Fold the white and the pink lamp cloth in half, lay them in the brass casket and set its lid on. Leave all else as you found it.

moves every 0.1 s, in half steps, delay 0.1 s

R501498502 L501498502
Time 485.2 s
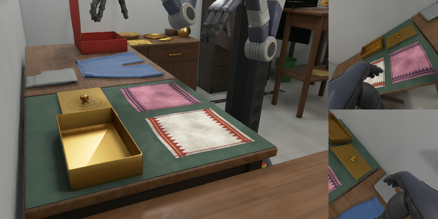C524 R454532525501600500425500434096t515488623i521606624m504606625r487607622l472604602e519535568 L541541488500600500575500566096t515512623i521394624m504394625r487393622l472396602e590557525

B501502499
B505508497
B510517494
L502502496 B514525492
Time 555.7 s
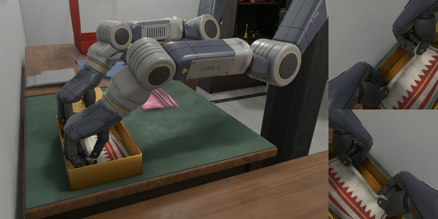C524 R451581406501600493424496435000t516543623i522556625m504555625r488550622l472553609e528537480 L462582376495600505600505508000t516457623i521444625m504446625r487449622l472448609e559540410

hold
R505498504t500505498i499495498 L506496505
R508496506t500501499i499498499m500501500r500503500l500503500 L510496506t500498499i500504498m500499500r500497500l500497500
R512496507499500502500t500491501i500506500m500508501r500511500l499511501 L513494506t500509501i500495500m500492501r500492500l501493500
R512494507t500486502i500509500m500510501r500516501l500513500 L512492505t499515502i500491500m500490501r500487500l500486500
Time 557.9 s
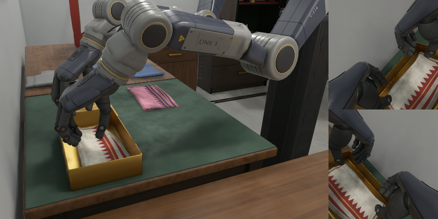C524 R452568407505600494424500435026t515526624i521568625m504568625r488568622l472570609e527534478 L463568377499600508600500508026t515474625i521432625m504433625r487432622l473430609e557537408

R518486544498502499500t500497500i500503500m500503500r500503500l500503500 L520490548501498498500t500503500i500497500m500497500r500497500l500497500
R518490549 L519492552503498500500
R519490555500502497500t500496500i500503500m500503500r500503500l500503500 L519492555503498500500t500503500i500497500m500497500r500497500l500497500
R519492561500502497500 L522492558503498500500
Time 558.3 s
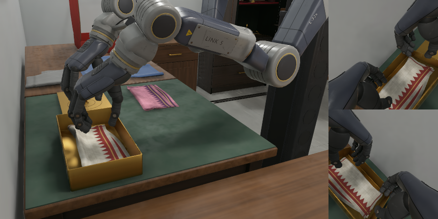C524 R456566417505600493423500436032t515523624i521571625m504571625r488571622l472573609e532540482 L467566387499600509600501510033t515477625i521429625m504429625r487429622l473427609e560542413

R520492564497502497500t500497501i500503501m500503500r500503500l500503500 L527492562503498500500t500503500i500497500m500497500r500497500l500497500
R518496565 L527494567503498500500
R517500567498502499500t500497500i500503500m500503500r500503500l500503500 L526498572503498500500t500503500i500497500m500497500r500497500l500497500
R518500572t500498500 L525500573503496500500r500498500
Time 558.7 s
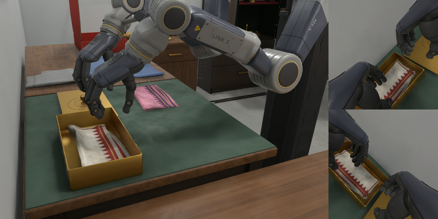C524 R460564430506599492423500437039t515520625i521574626m504574625r488575622l472576609e536547488 L473565401498599510599501511039t515480625i521426625m504426625r487425622l472423609e566548419

R517502577498502499500t500497500i500502500m500502500r500502500l500503500e520522532 L524502575502496501500t500503500i500497500m500498500r500498500l500497500
R518504578497504497500m500502500r500502500e521522534 L525504576503498503500
R521508578497504497500t500497500i500502500m500503500r500503500l500502500 L525506576503498503500t500503500i500498500m500498500r500497500l500498500
R524510577t500498500r500502500 L524512575503496500500m500498500r500498500
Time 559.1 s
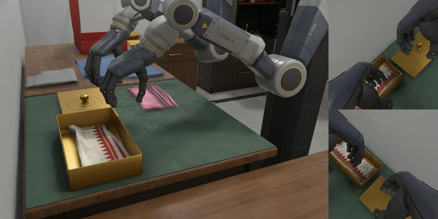C524 R463565447507599489421499439045t515517625i521577626m504577625r488577622l472580609e541552497 L478565417497599512599502514045t515483625i521423625m504423625r487423622l472420609e572553425

R525512576498502499500t500498500i500503500m500502500r500502500l500502500 L519516574503496500500t500503500i500498500m500497500r500497500l500498500
R520516572498504499500 L518516572502498501500
R519518568498504499500t500498500i500503500m500502500r500502500l501503500 L518516572502498501500t500502500i500497500m500498500r500498500l500497500
R517516564498504499500t500498500 L514514567503496503500l500498500
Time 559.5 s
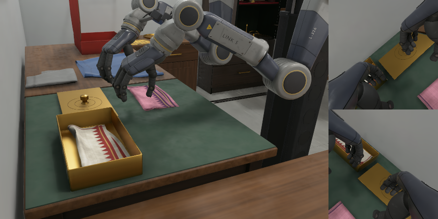C524 R468568463507599488420498441050t515515625i521579626m504579625r487580622l472582609e546558509 L482568434496599514599502517050t515486625i521421625m504420626r487420622l472418609e578556430

R515516557497502500500t500498500m500502500r500502500l500502500 L509514560t500502500m500498500r500498500l500498500
R512520552497502500500t500498500 L507518553502498501500
R507524548498502499500 L507524548
R505526544 L504528542
